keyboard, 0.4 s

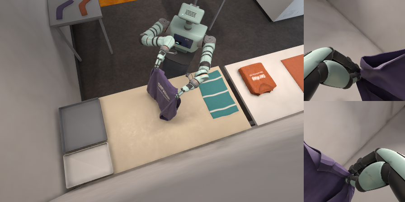R 57 862 561, -36 70 -61, -35 -71 -61, 0, tips 15 37 103, 19 48 106, 5 44 104. L 189 863 344, -52 70 -48, 52 71 47, 0, tips 15 -43 102, 19 -50 107, 7 -44 104. Base. Camera 1430, 2 94 34, 100 -3 0

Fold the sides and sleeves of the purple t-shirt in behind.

R> d11 w3 L> d11 w3 B 7 -9 0.0
